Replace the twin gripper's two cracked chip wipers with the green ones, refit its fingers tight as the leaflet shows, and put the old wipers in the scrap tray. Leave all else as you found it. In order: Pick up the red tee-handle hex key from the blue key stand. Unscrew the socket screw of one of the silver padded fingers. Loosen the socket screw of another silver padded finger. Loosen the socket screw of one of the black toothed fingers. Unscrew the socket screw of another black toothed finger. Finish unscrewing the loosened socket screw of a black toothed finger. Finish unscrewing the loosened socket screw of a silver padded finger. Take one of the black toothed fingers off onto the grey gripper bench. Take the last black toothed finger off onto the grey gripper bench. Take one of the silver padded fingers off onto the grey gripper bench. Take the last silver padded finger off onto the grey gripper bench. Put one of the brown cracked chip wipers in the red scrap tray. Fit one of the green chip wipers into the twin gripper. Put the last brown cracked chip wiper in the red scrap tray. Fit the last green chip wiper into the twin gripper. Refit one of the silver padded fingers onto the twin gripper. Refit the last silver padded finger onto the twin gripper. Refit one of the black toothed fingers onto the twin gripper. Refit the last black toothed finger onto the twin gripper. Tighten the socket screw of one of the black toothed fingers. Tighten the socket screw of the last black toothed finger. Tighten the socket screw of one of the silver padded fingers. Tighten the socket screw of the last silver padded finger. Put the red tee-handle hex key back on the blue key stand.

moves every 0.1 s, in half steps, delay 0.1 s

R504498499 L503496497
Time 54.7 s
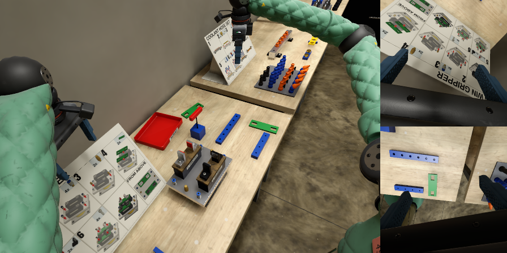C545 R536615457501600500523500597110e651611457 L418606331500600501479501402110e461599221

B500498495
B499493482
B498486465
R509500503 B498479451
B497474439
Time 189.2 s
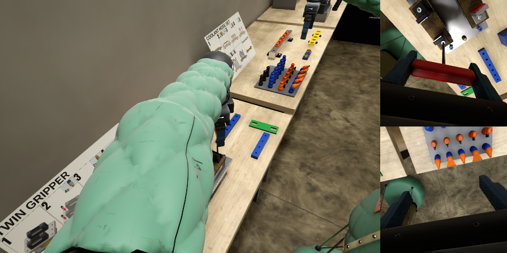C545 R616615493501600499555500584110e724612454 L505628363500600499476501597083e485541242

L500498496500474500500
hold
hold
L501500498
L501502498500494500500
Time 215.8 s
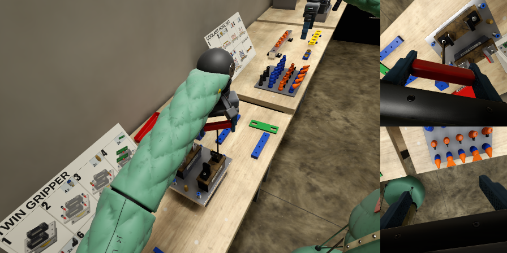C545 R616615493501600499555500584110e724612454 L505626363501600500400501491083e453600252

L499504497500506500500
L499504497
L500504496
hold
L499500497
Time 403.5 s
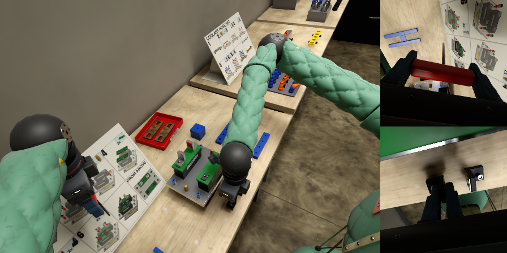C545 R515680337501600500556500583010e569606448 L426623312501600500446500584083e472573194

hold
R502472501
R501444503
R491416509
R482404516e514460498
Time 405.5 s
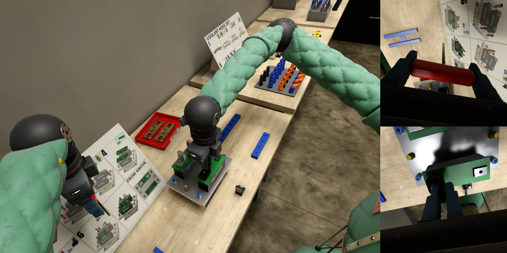C545 R496649349501600500556500583010e573593447 L426623312501600500446500584083e472573194

R501496498
R499498497500498500500
R502500496
R505500498
R506500501
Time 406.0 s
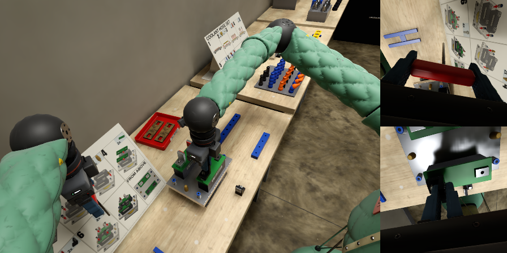C545 R495650348501600500556499583010e573593447 L426624312501600500446500584083e472573194

R505500504
R502502505
R502504505
R502504501
R504500500
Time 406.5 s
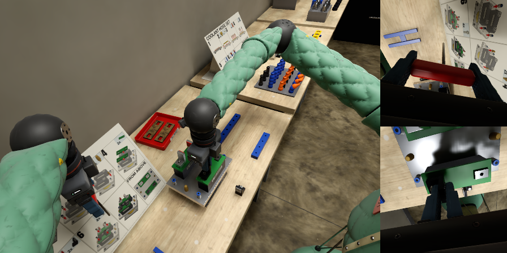C545 R496651349502600499556500583010e573594447 L426623312501600500446500584083e472573194

R503500499
R502500501
R501498498
R501496498
hold
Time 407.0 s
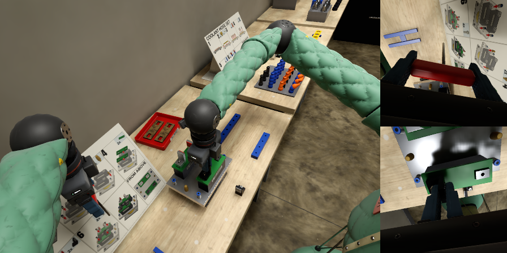C545 R495651349501600500556500583010e573595447 L426623312501600500446500584083e472573194

hold
R500496500500500500518
hold
hold
R504498500499500502500
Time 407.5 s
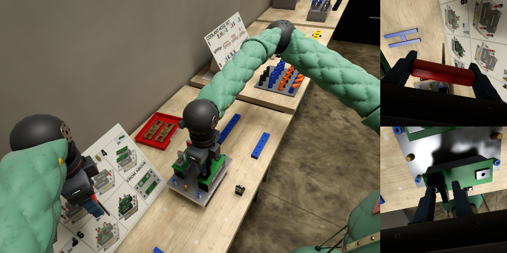C545 R495651349502600500556499583028e572594447 L426623312501600500446500584083e472573194

R504486500
R504464502
R512448499
R530448497e513480501
R546470495e518486508
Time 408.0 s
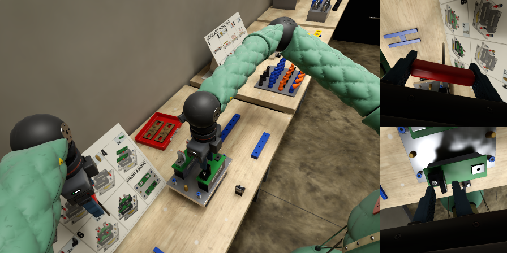C545 R496644348501600500556500583028e574592447 L426624312501600500446500584083e472573194

R556502498e521502516
R558538499
R557566496
R556582493
R558584494e508544521
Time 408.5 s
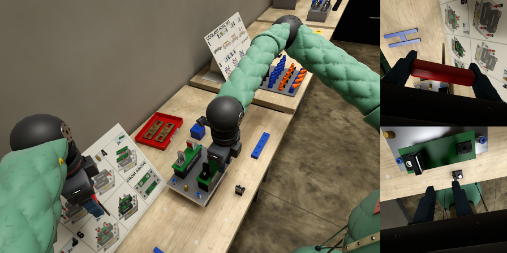C545 R510652347501600500556500583028e579593451 L426623312501600500446500584083e472573194

R555580495e507542519
R546568495e502540514
R533562496e497542512
R519554498e494536508
R506536501
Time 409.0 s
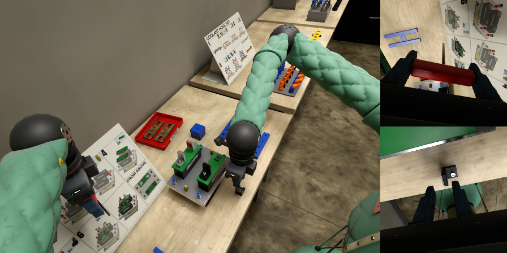C545 R521672346501600500556500583028e581602455 L426623312501600500446500584083e472573194

R504516500
hold
R503496499499500502500
hold
R502498501
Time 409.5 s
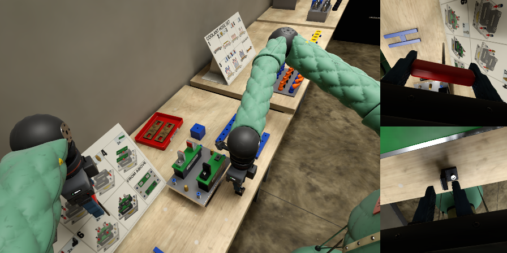C545 R522675346501600499556500583028e580605455 L426623312501600500446500584083e472573194

R504508500500498500500
R505522498500496500500
R505532498500496500500
R504534500
R504526502
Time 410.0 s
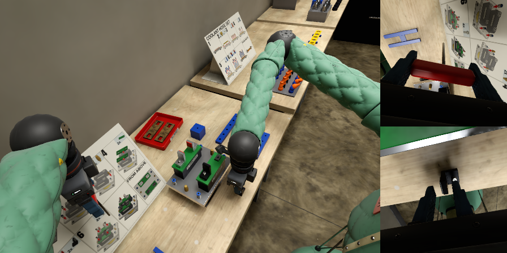C545 R522680345501600499554500584028e579607456 L426624312501600500446500584083e472573194

hold
R502500501
R502498501500500500472
hold
hold
hold
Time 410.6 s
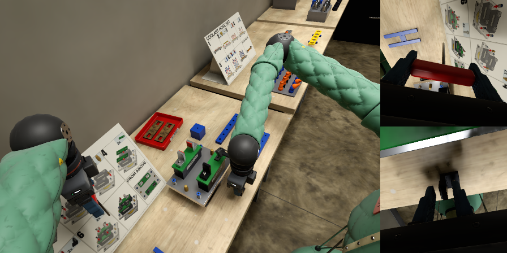C545 R522683346501600499554500584026e579610456 L426623312501600500446500584083e472573194

hold
hold
R503494499
R502480501
R502466501
R502472501
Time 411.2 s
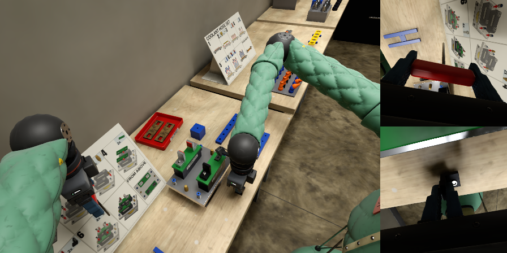C545 R522681346501600499554500584010e579609456 L426624312501600500446500584083e472573194

R503486499
hold
R502496501
R504492502e499498497
R504472502e504486500
R501448503e509474500
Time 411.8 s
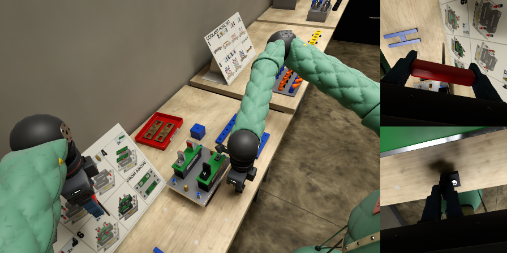C545 R522679346501600499554500584010e580607456 L426624312501600500446500584083e472573194

R492420507
R483406512
R474400519
R467402524500502500500e511464494
R459408531e510466493
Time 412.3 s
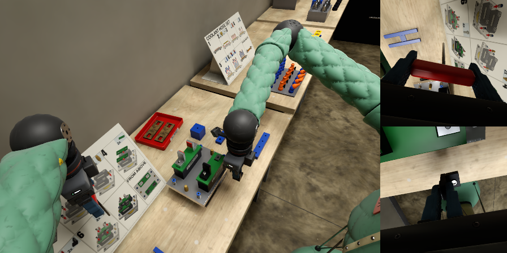C545 R518659348501600499554500584010e583597455 L426623312501600500446500584083e472573194

R450416536500502500500e505474494
R444450540500502500500e494496495
R444484540500504500500e487514499
R461514530e487522500
R481526517
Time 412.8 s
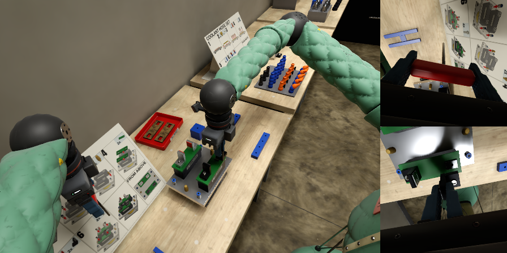C545 R505643358502600499556500583010e585592454 L426623312501600500446500584083e472573194

R497518505
R502504501
hold
hold
R509504500
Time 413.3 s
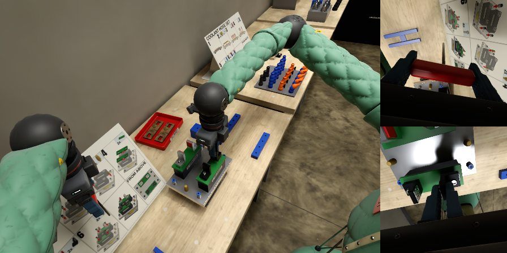C545 R502647360502600499556500583010e584594455 L426623312501600500446500584083e472573194

R513510500
R510508502
R505504503498500499500
R502502501
R502502496
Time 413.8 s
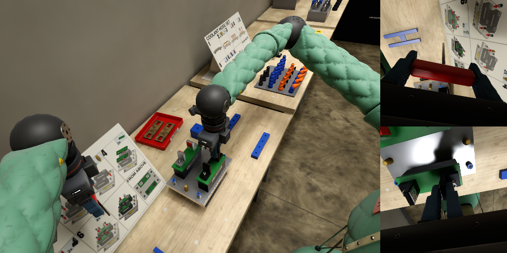C545 R503650360502600499556500583010e585595455 L426623312501600500446500584083e472573194

R503504495
R505506494
R504508497
R504506500
R504508500
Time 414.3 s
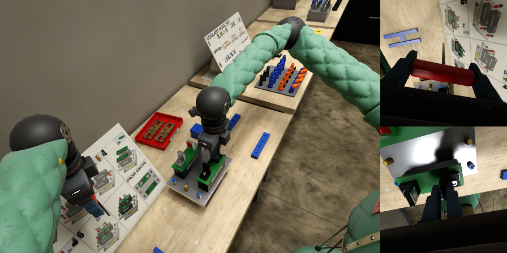C545 R503650359501600499556500583010e584596455 L426624312501600500446500584083e472573194

hold
R506508501498500499500
R507508503
hold
hold
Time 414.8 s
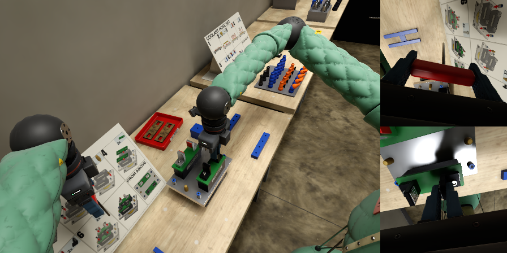C545 R503650359501600499556501583010e585596455 L426624312501600500446500584083e472573194

hold
R504502500
R504498497
hold
R504500497
R503502499
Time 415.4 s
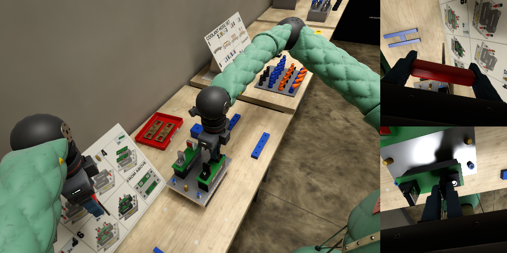C545 R503650359501600499556500583010e584596455 L426624312501600500446500584083e472573194

R503504499
R505506498
R506508496
hold
R505510498
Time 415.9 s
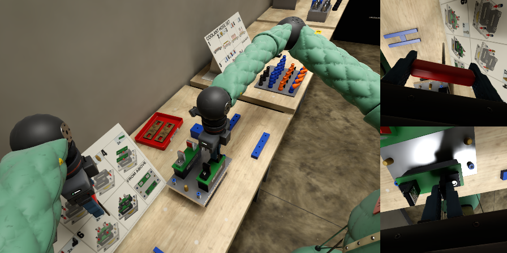C545 R503650359501600500556500583010e584596455 L426624312501600500446500584083e472573194

R506508501
R506506501
hold
R506506501
hold
hold
R506506501499500497518
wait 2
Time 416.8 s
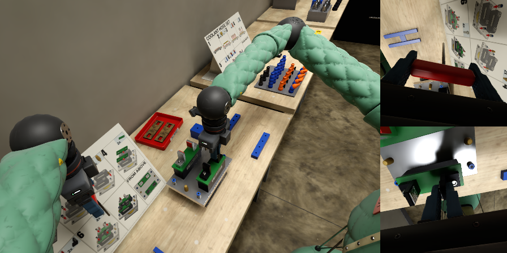C545 R503650359501600499556500583010e585596455 L426623312501600500446500584083e472573194

hold
R504482502 L515494505500498500500
R505456503e505482498 L539490516500492500500
R525442518 L564486528500490500500
R553448543 L584486537500488500500
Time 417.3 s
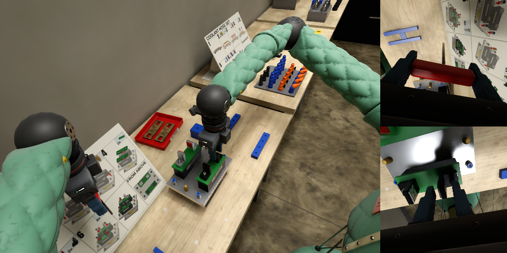C545 R504648360502600498556500583028e585595455 L429623314501600500444500583083e473572194

R571468564 L594486544500488500500
R577484576e592516548 L600488551500488500500e502468538
R578496579e596520545 L596490549500490500500e505466542
R583498577e604524542 L596490545498490499500e504468544
R586498576500500500500e611530541 L597488543501488498500e505470546
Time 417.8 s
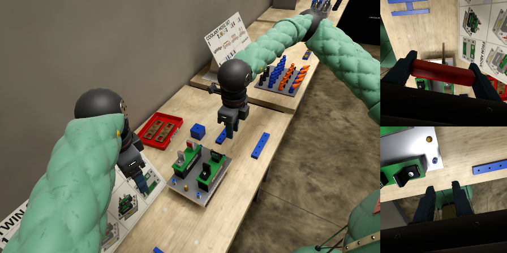C545 R520641376501600498556501583028e607595466 L452621325500600500435500576083e475564200

R586496576e612530535 L598484546501488498500e506466549
R584494575e611530528 L600484547501488498500e508464554
R583492572e609530522 L601484548500488500500e509462560
R582492570e609532518 L598488546500488500500e511462561
R581494571e609534512 L591496543500490500500e510466562
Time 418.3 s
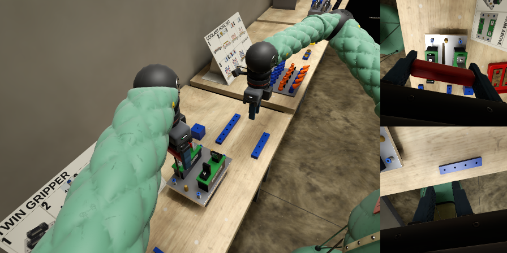C545 R542640395501600498556501583028e639601474 L478618337500600500427500569083e479554211

R575498566e603534506 L571512533501488498500e506478554
R555498552 L538530518501488498500
R533498533 L512532503501492498500
R512498512 L500516496
hold
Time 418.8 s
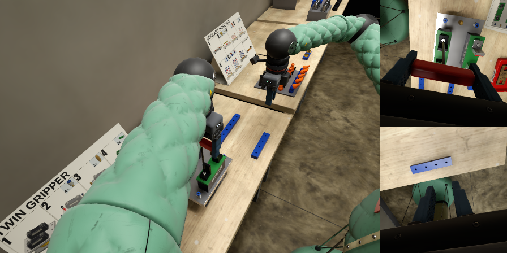C545 R559640411501600498556501583028e663609475 L493622345500600500421501561083e481548220

L502498496
hold
hold
hold
R498496495 L499498497
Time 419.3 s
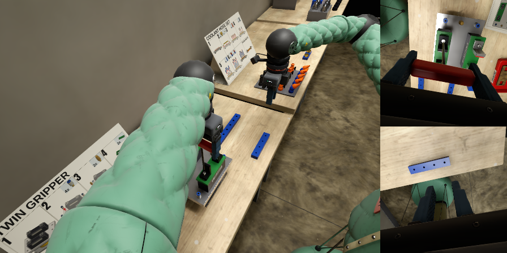C545 R560640411501600498556501583028e664609475 L493623345501600500421501561083e480549220

hold
L499498497500498500500
hold
R502496496
L502496496502506501500
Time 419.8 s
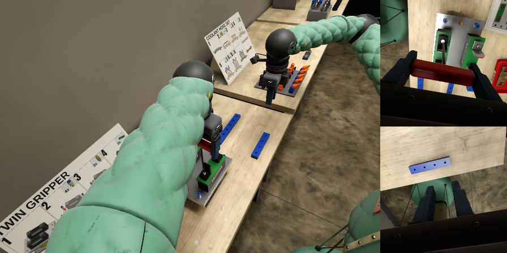C545 R559640411501600498556501583028e664609475 L492623345501600500420501561083e480549220

L502496496502532501500
L502498496500556500500
L502506496500558500500
L504514497500546500500
L504514497500540500500e481522513
